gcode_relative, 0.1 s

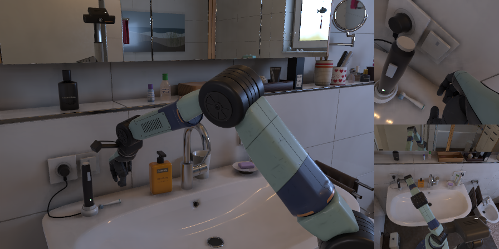R 662 250 67, 0 0 -100, 100 0 0, 12, tips 17 28 106, 17 67 108, 6 43 74, -10 40 66, -21 39 59. Camera -279 554 501, 83 -50 -23, -52 -86 0

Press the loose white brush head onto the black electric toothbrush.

G91 G1 X0.0 Y0.0 Z0.0 A0.0 B0.0 C0.0 S12.8
